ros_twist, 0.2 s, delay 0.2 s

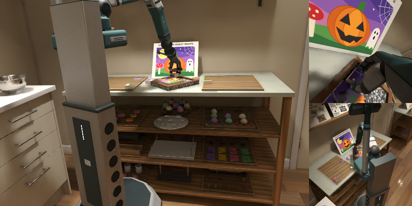R 637 -72 65, -9 10 -99, 96 -26 -11, 40, tips 15 19 124, 21 74 125, 4 74 125. Base. Camera -831 -954 402, 77 56 -31, 57 -82 -6

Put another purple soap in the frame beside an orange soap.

twist: {linear: {x: -0.002, y: 0.006, z: -0.008}, angular: {x: 0.00, y: 0.00, z: 0.00}}
gripper: {position: 0.025}
thumb: {thumb_x: 0.000, thumb_y: 0.000, thumb_z: 0.000}
index: {index_x: 0.000, index_y: 0.000, index_z: 0.000}
middle: {middle_x: 0.000, middle_y: 0.000, middle_z: 0.000}
cmd_vel: {linear: {x: 0.000, y: 0.000}, angular: {z: 0.00}}
